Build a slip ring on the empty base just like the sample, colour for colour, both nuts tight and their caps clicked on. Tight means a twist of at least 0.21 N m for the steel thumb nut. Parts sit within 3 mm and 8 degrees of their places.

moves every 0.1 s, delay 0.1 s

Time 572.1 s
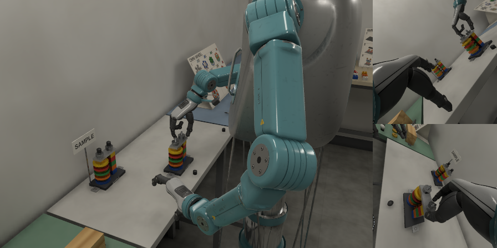C526 R492644528500600500408500461022t515521625i515572626m506544574e572589580 L482654446459577549549564441096t515512623i521394624m504394625e538576373

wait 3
R500501500
hold
hold
R500501500
hold
R500501500
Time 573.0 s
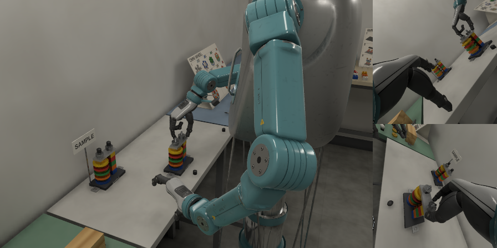C526 R491644528500600500408500461022t515521625i515572626m506544574e572589580 L482654446459577549549564441096t515512623i521394624m504394625e538576373

hold
R500501500
hold
R500502500
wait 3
R500501500
R500500500
R500499501
R500498501
hold
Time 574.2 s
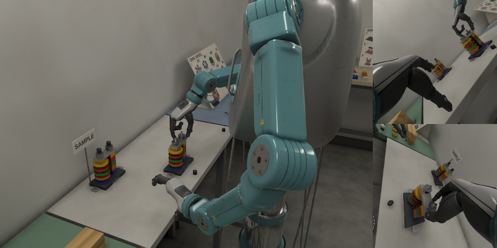C526 R491644528500600500408500461022t515521625i516573626m506544574e572589580 L482654446459577549549564441096t515512623i521394624m504394625e538576373

R500498500
hold
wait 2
Rt500506500i500494500
hold
Rt500506500i500494500
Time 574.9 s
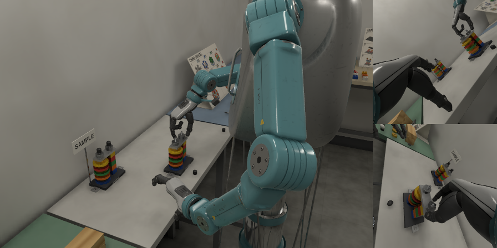C526 R491643528500600500408500461022t515521625i515572626m506544574e572589580 L482654446459577549549564441096t515512623i521394624m504394625e538576373

Rt500505500i500494500
Rt500500499i500494500
Rt500499500i500493500
Rt500505499i500495498
Rt501511498i501491497m500500497
Rt501515496i502488495
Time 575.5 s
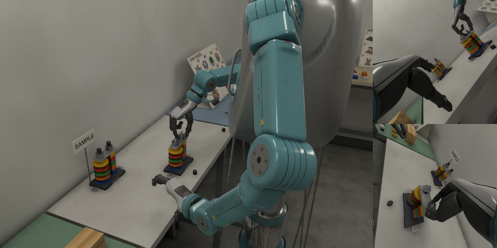C526 R491643528500600500408500461013t515526625i515563626m506544574e572589580 L482654446459577549549564441096t515512623i521394624m504394625e538576373

Rm500500497
Ri502488496m500500497
Rm500500497
Rm500500497
hold
Rt501513497m500500497
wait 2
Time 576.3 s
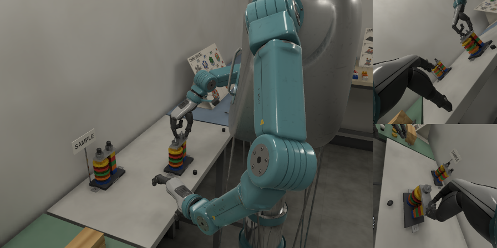C526 R491644528500600500408500461011t515527624i515563625m506544567e572589580 L482654446459577549549564441096t515512623i521394624m504394625e538576373

Rm500500497
hold
hold
hold
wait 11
R500500499500503500500
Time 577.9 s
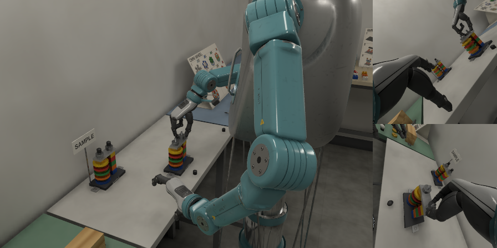C526 R491644528500600500408500461011t515527624i515563625m506544563e572589580 L482654446459577549549564441096t515512623i521394624m504394625e538576373

R500500499500509500500
R500500500500514500500
R500500500500516500500
R500500500500516500500
R500500500500516500500
